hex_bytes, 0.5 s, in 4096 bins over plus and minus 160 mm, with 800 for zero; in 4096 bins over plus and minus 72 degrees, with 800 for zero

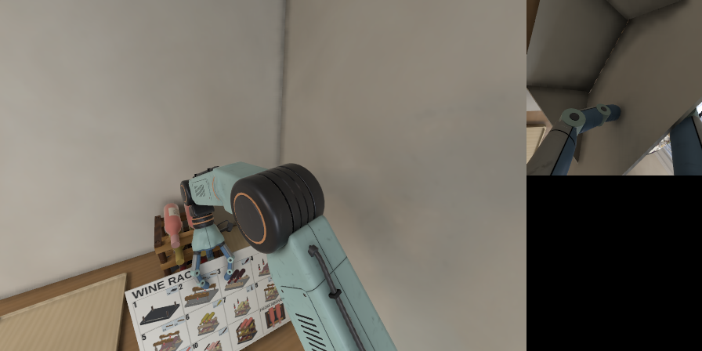R -135 498 357, 22 87 -45, 39 -50 -78, 26, tips 0 0 142, 28 13 147, -28 13 147. Base. Camera 743, 0 44 90, 100 0 0

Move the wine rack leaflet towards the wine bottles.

7F076183B800800800CFF800800800800800800800800800800800800
